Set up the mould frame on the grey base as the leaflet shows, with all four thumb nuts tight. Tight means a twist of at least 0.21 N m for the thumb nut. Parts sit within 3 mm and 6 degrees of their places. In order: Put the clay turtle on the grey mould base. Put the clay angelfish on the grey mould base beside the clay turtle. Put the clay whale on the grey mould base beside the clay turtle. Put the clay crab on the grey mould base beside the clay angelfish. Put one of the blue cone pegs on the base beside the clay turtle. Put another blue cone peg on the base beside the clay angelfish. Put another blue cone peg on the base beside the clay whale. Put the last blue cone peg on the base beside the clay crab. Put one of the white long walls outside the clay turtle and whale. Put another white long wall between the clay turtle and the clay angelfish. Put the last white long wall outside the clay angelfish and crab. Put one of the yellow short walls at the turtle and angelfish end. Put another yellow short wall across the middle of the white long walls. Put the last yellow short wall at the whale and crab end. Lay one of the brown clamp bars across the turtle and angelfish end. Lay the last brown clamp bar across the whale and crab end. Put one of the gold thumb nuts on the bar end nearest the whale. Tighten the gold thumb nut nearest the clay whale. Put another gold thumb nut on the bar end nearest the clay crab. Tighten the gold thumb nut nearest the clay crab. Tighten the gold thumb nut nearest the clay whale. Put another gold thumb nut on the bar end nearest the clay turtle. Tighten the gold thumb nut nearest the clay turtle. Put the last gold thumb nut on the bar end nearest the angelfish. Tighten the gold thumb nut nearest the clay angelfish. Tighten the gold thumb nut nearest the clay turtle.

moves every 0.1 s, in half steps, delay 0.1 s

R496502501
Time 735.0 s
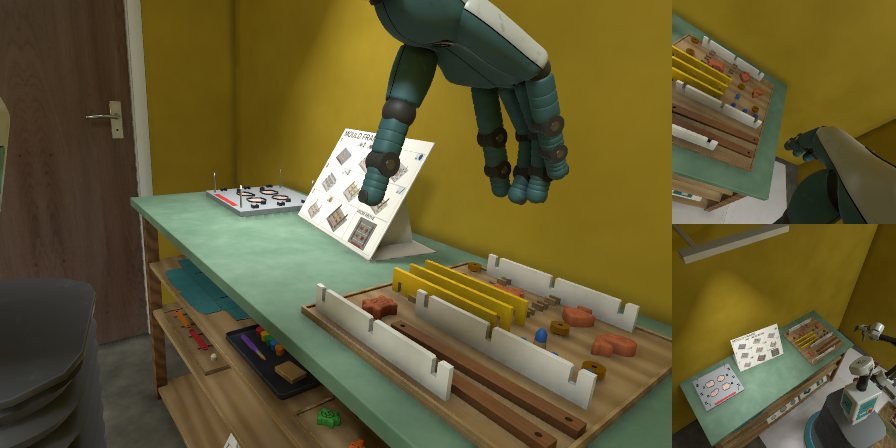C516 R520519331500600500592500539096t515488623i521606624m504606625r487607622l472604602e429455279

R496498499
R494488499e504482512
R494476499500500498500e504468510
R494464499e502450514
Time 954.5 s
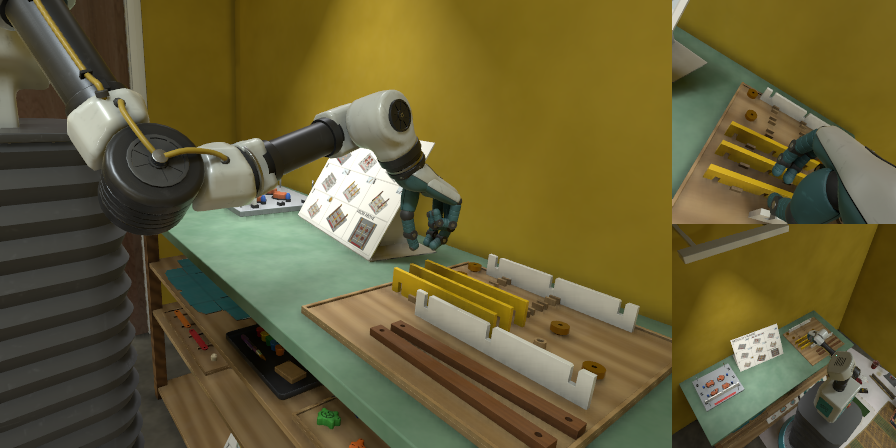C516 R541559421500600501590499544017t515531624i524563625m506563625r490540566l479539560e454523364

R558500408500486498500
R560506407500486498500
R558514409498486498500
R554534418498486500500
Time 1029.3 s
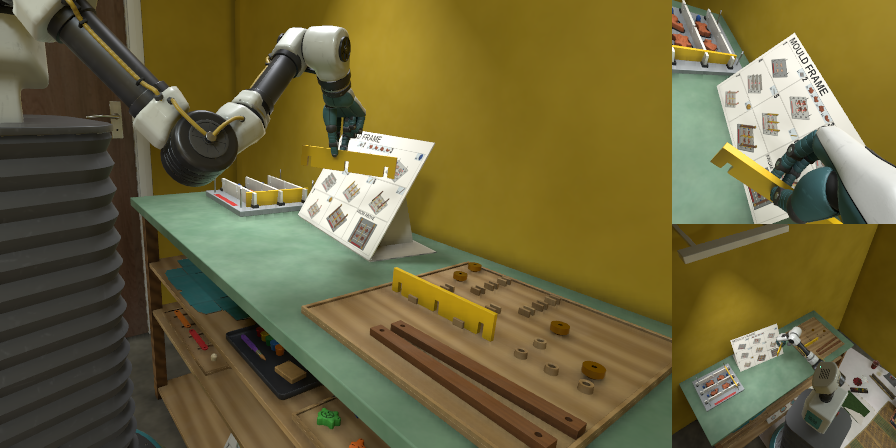C516 R501531495500600500536500593002t515538624i524556625m506556626r490543556l479541553e448526424

Rl501499503
Rl501499502
Rl501498502
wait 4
B501502504
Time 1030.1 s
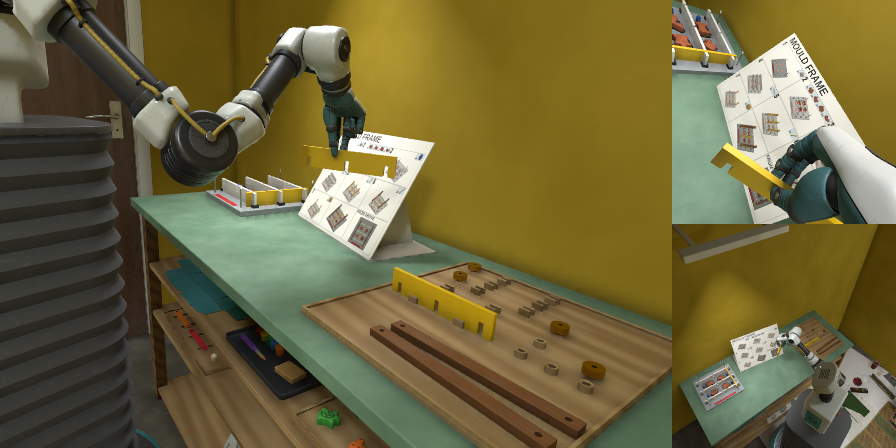C516 R501531495500600500536500593002t515538624i524555625m506556626r490543556l479539556e448526424

B505508515
R499502504500500500500 B511518532
B517528548
B521535561
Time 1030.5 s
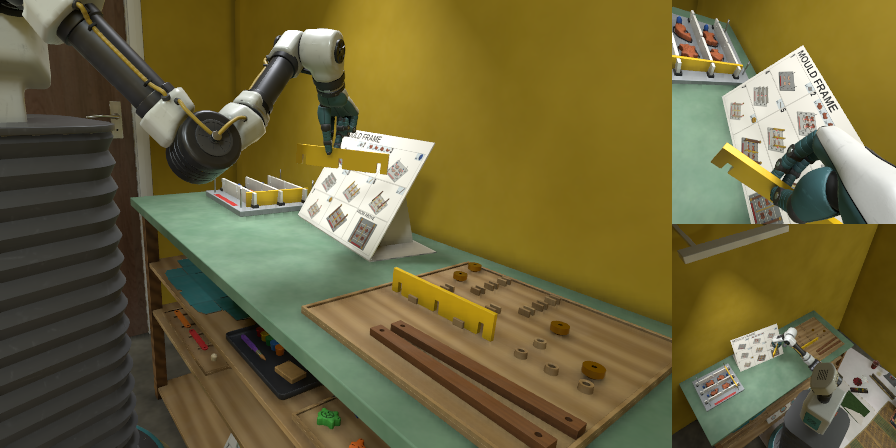C516 R494531514500600500528500596002t515538624i524555625m506556626r490543556l479539556e447526438

R502500498 B522539569
B523541572
B522539569
B520536564
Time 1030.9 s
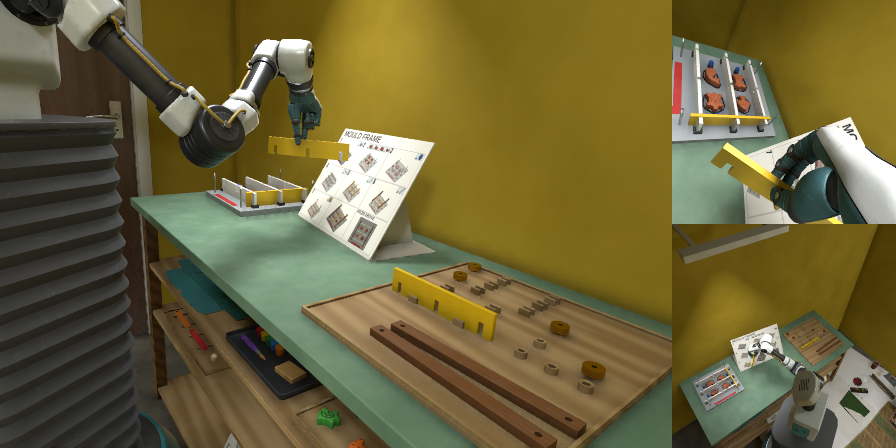C516 R467531562500600500507500600002t515538624i524555625m506556626r490543556l479539556e441525471

B516529553
B512521537
B506511518
hold
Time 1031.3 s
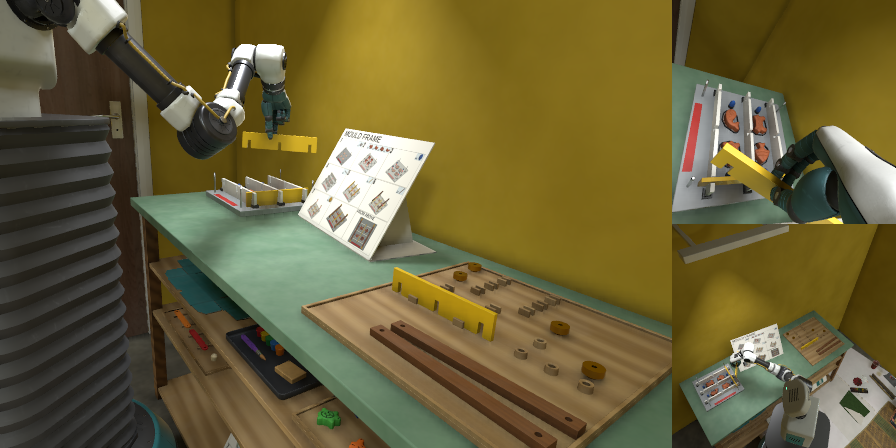C516 R452531580501600499498501600002t515538624i524555625m506556626r490543556l479539556e434525490

hold
hold
hold
hold
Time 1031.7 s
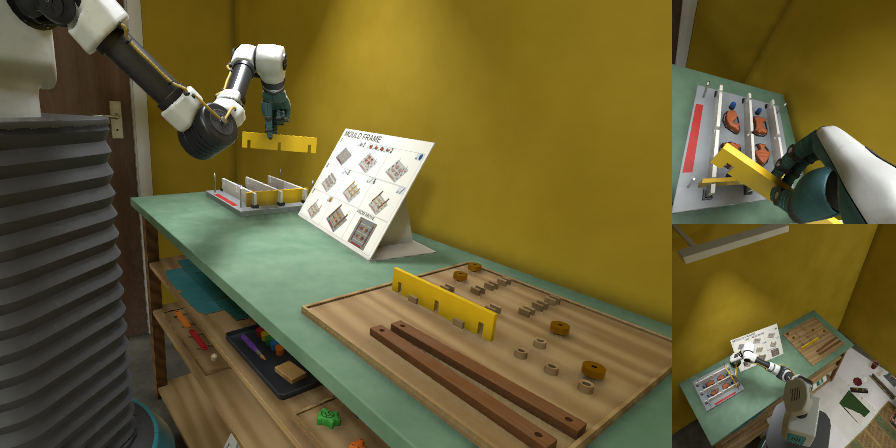C516 R453531579500600500498500600002t515538624i524555625m506556626r490543556l479539556e433525490

hold
hold
hold
R494500515500492500500
